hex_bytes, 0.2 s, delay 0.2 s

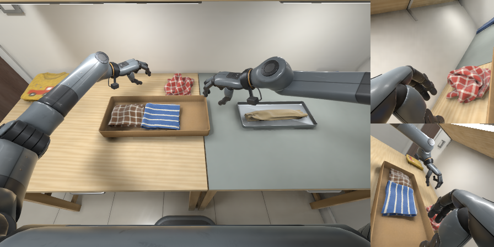R 110 429 430, -21 97 14, -79 -26 55, 45, tips 17 16 123, 26 77 125, 6 78 124, -13 40 67. L -204 496 631, 34 88 32, -64 47 -61, 40, tips 17 -18 123, 26 -75 125, 6 -75 125, -13 -40 66. Base. Head 0 54. Camera 602, 0 81 58, 100 0 0

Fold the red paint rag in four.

8008008008008008008718008008008008008008008008008008008007FD7F680E80080080093F800800800800800800800800800800800800800800800800800
